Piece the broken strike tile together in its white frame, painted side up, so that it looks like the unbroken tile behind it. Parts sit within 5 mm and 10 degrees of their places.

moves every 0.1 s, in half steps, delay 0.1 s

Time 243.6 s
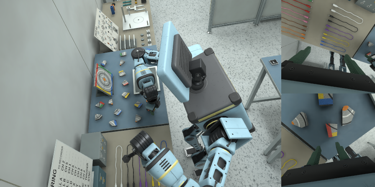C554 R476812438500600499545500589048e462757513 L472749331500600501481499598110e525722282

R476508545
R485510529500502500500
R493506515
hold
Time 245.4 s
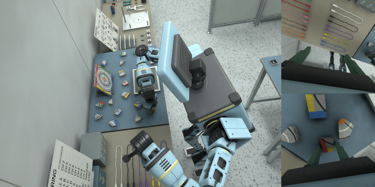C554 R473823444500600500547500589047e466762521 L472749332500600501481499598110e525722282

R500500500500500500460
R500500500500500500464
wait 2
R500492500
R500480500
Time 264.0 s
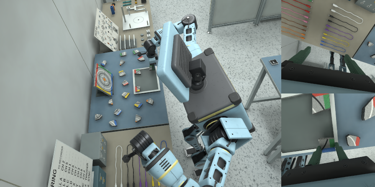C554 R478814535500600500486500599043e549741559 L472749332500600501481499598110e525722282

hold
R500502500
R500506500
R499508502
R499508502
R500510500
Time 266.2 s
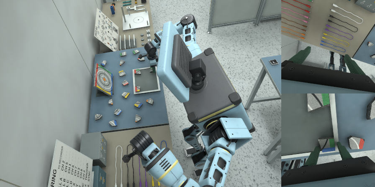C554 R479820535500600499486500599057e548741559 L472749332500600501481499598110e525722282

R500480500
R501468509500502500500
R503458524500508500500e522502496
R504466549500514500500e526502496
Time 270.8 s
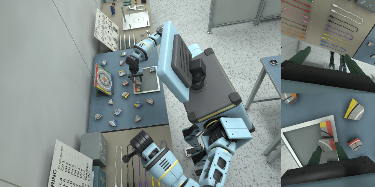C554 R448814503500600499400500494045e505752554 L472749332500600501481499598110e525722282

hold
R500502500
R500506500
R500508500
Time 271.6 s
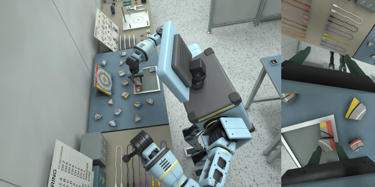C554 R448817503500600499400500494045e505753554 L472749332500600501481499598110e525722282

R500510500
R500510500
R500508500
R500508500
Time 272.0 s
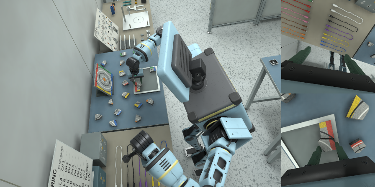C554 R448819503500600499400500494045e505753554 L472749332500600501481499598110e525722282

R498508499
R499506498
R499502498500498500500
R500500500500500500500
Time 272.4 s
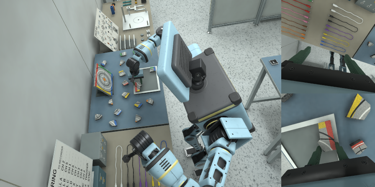C554 R448820503500600500400499494045e504753554 L472749332500600501481499598110e525722282

hold
hold
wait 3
R500500500500500500516
R500500500500498500500
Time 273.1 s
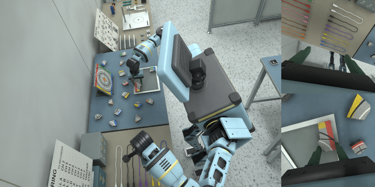C554 R448820503499600499400499494045e504753554 L472749332500600501481499598110e525722282

hold
hold
hold
R501488498500502500500
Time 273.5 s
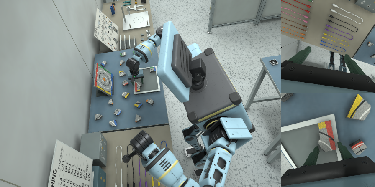C554 R448820503499600499400499493061e504753554 L472749332500600501481499598110e525722282

R499472498500504500500
R485462487500512500500
R465460470500526500500
R442472451500544500500
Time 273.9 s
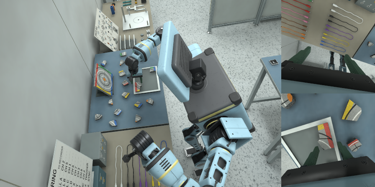C554 R445814501499600499400499501061e503753553 L472749332500600501481499598110e525722282

R424490435500558500500
R426502435501556498500
R437506445500544500500
R453508461500530500500
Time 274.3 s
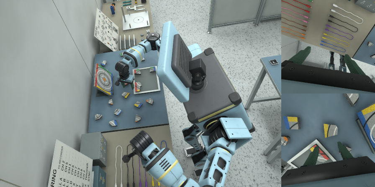C554 R428812486500600500409500542061e483758541 L472749331500600501481499598110e525722282

R469508472500518500500e467502471
R483504486
hold
R500500500499500502500
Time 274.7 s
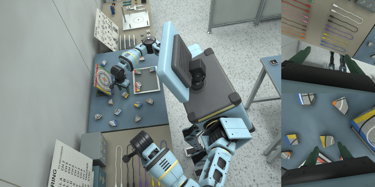C554 R424813483500600500413500550061e479758537 L472749331500600501481499598110e525722282

hold
hold
R500512500
R500526500
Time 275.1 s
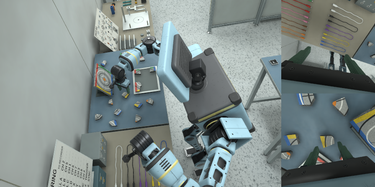C554 R424814483499600499413500550061e479758537 L472749331500600501481499598110e525722282

R500534500
R500534500
R500528500
R500520500
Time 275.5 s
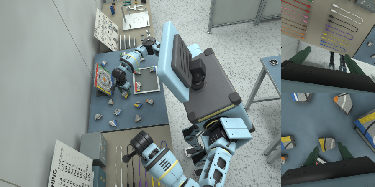C554 R424821483500600499413500550061e479760537 L472749332500600501481499598110e525722282

R500510500
R500504500
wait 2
R500500500500500500460
R500500500500500500460
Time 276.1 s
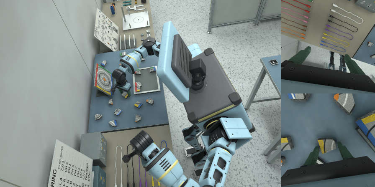C554 R424823483499600499413500550061e479761536 L472749332500600501481499598110e525722282

R500500500500500500460
R500500500500500500490
R500498500500500500490
R500488500500500500490
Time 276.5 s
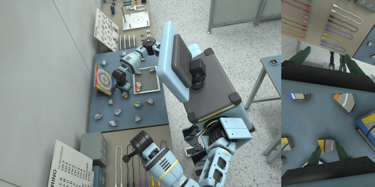C554 R424823483499600499413500550047e479761536 L472749332500600501481499598110e525722282

R500474500500502500500
R512460502500512500500
R527450506500524500500
R554458514500546500500
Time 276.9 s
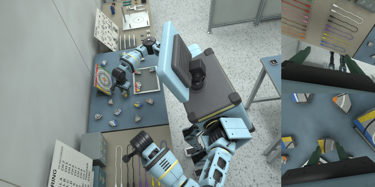C554 R425817483499600499415500553047e480760537 L472749332500600501481499598110e525722282

R580474520501568498500
R594490522501580498500e559482545
R594502522501582498500e564482545
R584508519498572499500
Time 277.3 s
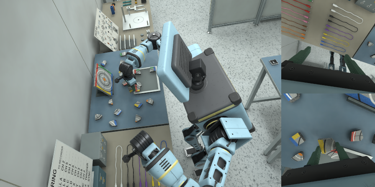C554 R443811487499600500455499589047e493755548 L472749332500600501481499598110e525722282

R573512516498554499500
R555510513501536498500
R539510510501522498500
R520506504500512500500
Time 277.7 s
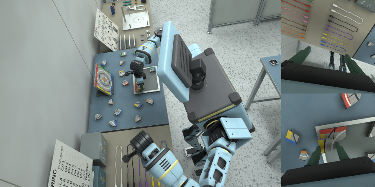C554 R458813491500600500491500600047e503753553 L472749332500600501481499598110e525722282

R506502502500504500500
hold
hold
R500500500
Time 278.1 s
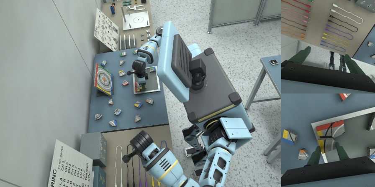C554 R459814491500600500494500600047e504753554 L472749332500600501481499598110e525722282

R500504500
R500508500500498500500
R500508500
R500508500
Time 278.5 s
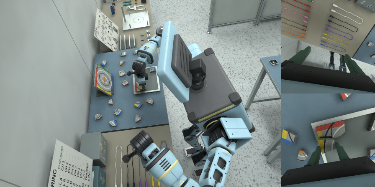C554 R459815491500600500493500600047e503754553 L472749332500600501481499598110e525722282

R500510500
R500510500
R500510500
R500510500
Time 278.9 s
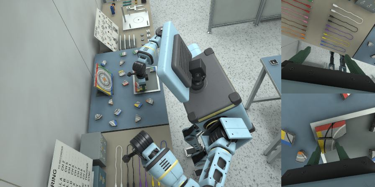C554 R459818491500600500493500600047e503754553 L472749332500600501481499598110e525722282

R500510500
R500508500
R498508499
R496508499
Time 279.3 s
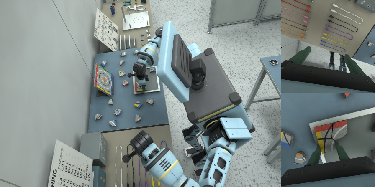C554 R459820491500600500493500600047e503755553 L472749332500600501481499598110e525722282

R496504499
R500500500
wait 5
R500500500500500500510
R500500500500500500509
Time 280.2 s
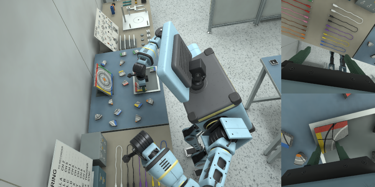C554 R459820491500600500493500600047e503755553 L472749332500600501481499598110e525722282

hold
hold
hold
R498490499
R498476501
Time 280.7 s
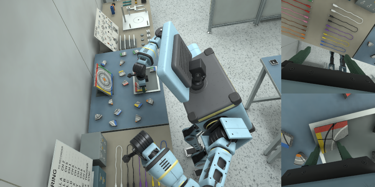C554 R459820491500600500493500600056e503755553 L472749332500600501481499598110e525722282

R485466508500496500500
R466462517500490500500
R439470527500482500500
R415482539500474500500
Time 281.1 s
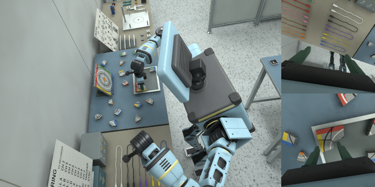C554 R453813493499600500488500599056e501754553 L472749332500600501481499598110e525722282

R401494545500470500500
R398500546500468500500
R407504543500472500500
R424506537500478500500
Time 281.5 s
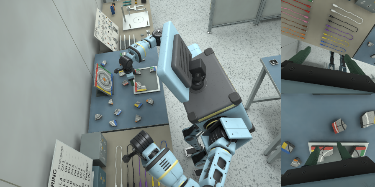C554 R432811503500600499465501594056e493756548 L472749332500600501481499598110e525722282

R444508527501486502500
R459508519501492502500
R476506511
R491502503502498501500
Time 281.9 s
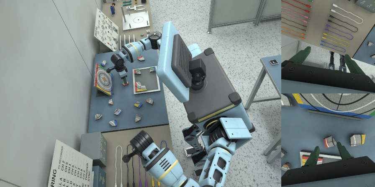C554 R421813509500600499457501590056e488757545 L472749332500600501481499598110e525722282

R498500499
hold
hold
R500510500
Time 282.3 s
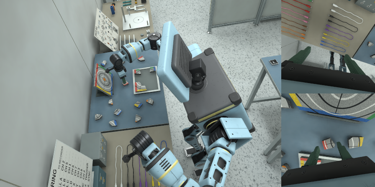C554 R420813509500600500456500590056e488758544 L472749332500600501481499598110e525722282

R500522500e500500500
R500532500e502500501
R500534500499500502500
R500532500
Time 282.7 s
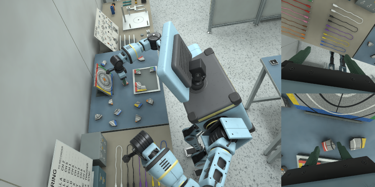C554 R420818509500600500456500590056e488758544 L472749332500600501481499598110e525722282

R500524500
R500512500
hold
hold
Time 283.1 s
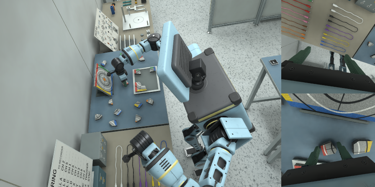C554 R420822509499600500456500590056e488759544 L472749332500600501481499598110e525722282

R500500500500500500460
R500500500500500500460
R500500500500500500460
R500500500500500500490
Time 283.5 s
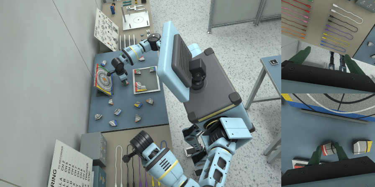C554 R420822509499600500456500590043e488759544 L472749332500600501481499598110e525722282

R500496500500500500490
R500484500500500500490
R502468501500506500500
R508458502500526500500
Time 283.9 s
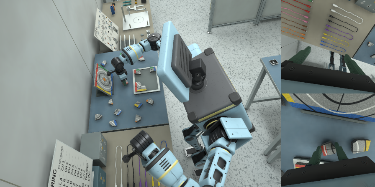C554 R420819509499600500458500591043e488758545 L472749332500600501481499598110e525722282

R516458503500548500500
R528466504498570499500
R539476508498586499500
R543488509500592500500
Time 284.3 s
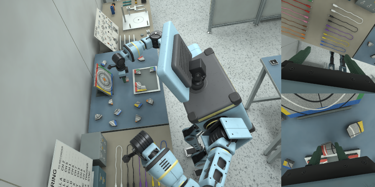C554 R426811510499600499506501600043e493756548 L472749332500600501481499598110e525722282

R541496508501594498500
R540500506499594498500
R539502508498594499500
R541506508500592500500
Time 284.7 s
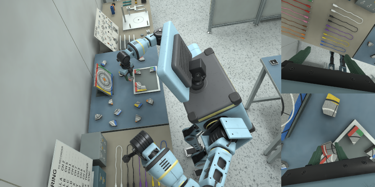C554 R435811512499600500570501571043e501754552 L472749331500600501481499598110e525722282

R544506507500588500500
R539506508500578500500
R536508507498564499500
R530510505498546499500
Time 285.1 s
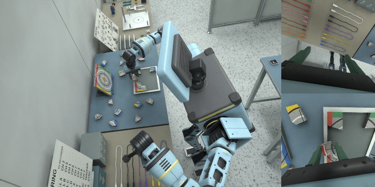C554 R444813513499600500598501520043e508752555 L472749332500600501481499598110e525722282

R522508505500530500500
R511504504501514498500
R504500501501504498500
hold
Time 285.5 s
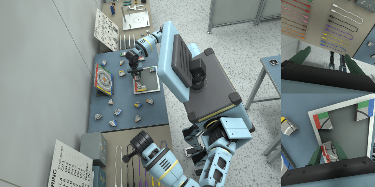C554 R447814514500600500600500506043e511751556 L472749332500600501481499598110e525722282

hold
R501500498
R501504498499498502500
R500508500499496502500
R499510502500496500500
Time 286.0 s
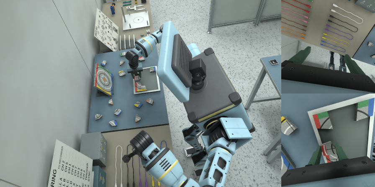C554 R447815514499600500600501507043e511751556 L472749332500600501481499598110e525722282

R498510499
R498510499
R500508500
R502508501
